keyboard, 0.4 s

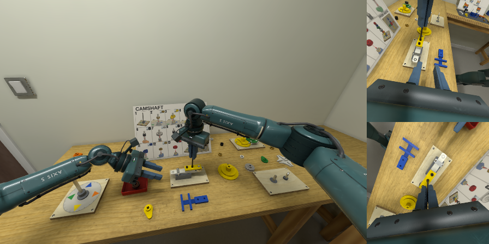R 40 359 391, 0 100 1, -82 -1 57, 4. L -96 392 330, 84 53 12, 15 0 -99, 30. Base. Camera 1315, 0 46 89, 100 0 0

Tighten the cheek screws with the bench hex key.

R> d1 r3 i1 q2 x4
